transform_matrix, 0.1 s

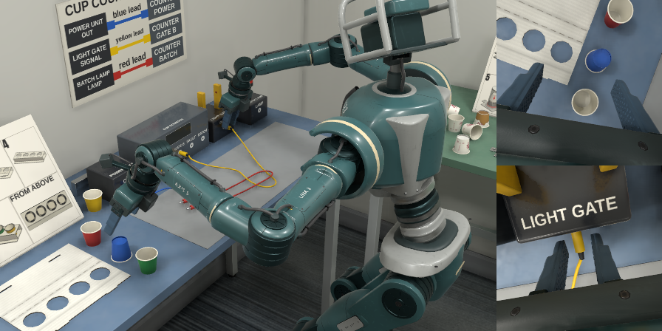R 637 -150 58, 33 -1 -94, -1 -100 0, 28. L 416 535 153, 49 8 -87, 16 -99 0, 80. Base. Camera -502 1324 940, 51 -71 -49, -82 -58 -2
right matrix: 0.944 -0.012 0.329 0.637 -0.010 -1.000 -0.008 -0.150 0.329 0.004 -0.944 0.058; gripper: 0.028
left matrix: 0.855 0.157 0.494 0.416 0.135 -0.988 0.079 0.535 0.500 -0.001 -0.866 0.153; gripper: 0.080
base: 0.000 0.000 0.000

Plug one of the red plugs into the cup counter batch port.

right matrix: 0.944 -0.011 0.329 0.629 -0.009 -1.000 -0.007 -0.149 0.329 0.003 -0.944 0.082
left matrix: 0.856 0.156 0.493 0.416 0.135 -0.988 0.079 0.535 0.499 -0.001 -0.867 0.153
